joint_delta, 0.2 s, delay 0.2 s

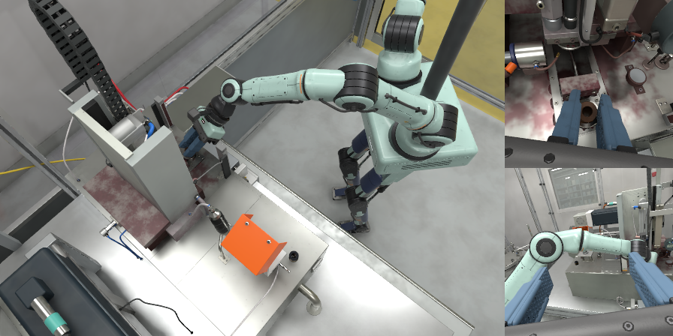R joints -60 -47 -26 130 20 30 126, 240 -88 325, 47 88 -7, 88 -47 0, 94. L joints -15 44 -3 72 105 -41 79, 662 167 42, 69 31 -65, 40 -92 -1, 23. Torso joints 341. Camera 465 737 955, 2 -47 -88, -100 6 -5

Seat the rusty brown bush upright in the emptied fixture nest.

L554536580387634422320490
